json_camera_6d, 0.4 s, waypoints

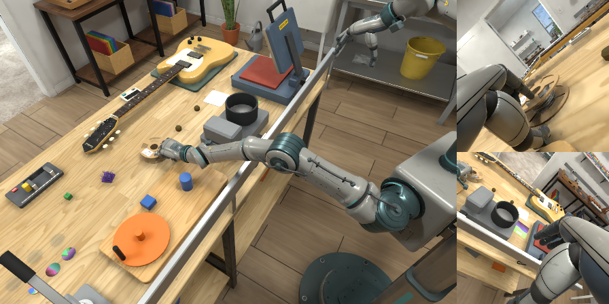R 378 -288 897, 4 66 75, -77 -45 44, 93, tips 15 -10 122, 21 103 119, 4 105 123, -13 105 119, -28 101 98. L -245 5 1193, -43 36 83, 75 65 11, 27, tips 15 -17 122, 15 -82 123, 6 -37 87, -9 -31 78, -18 -32 70. Camera 1782, -4 -66 -75
{"right": {"position": [0.378, -0.288, 0.897], "rotation": [-0.631, 0.599, -0.492, -0.775, -0.455, 0.440], "gripper": 0.093, "thumb": [0.015, -0.010, 0.122], "index": [0.021, 0.103, 0.119], "middle": [0.004, 0.105, 0.123], "ring": [-0.013, 0.105, 0.119], "little": [-0.028, 0.101, 0.098]}, "left": {"position": [-0.245, 0.005, 1.193], "rotation": [0.496, -0.671, 0.551, 0.754, 0.648, 0.110], "gripper": 0.027, "thumb": [0.015, -0.017, 0.122], "index": [0.015, -0.082, 0.123], "middle": [0.006, -0.037, 0.087], "ring": [-0.009, -0.031, 0.078], "little": [-0.018, -0.032, 0.070]}}

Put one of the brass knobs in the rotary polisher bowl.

{"right": {"position": [0.378, -0.288, 0.896], "rotation": [-0.631, 0.599, -0.492, -0.775, -0.455, 0.439], "gripper": 0.093, "thumb": [0.015, -0.010, 0.122], "index": [0.021, 0.103, 0.119], "middle": [0.004, 0.105, 0.123], "ring": [-0.013, 0.105, 0.119], "little": [-0.028, 0.101, 0.098]}, "left": {"position": [-0.254, -0.004, 1.192], "rotation": [0.514, -0.660, 0.548, 0.777, 0.629, 0.028], "gripper": 0.044, "thumb": [0.015, -0.002, 0.122], "index": [0.015, -0.086, 0.123], "middle": [0.006, -0.036, 0.086], "ring": [-0.009, -0.031, 0.078], "little": [-0.018, -0.032, 0.070]}}
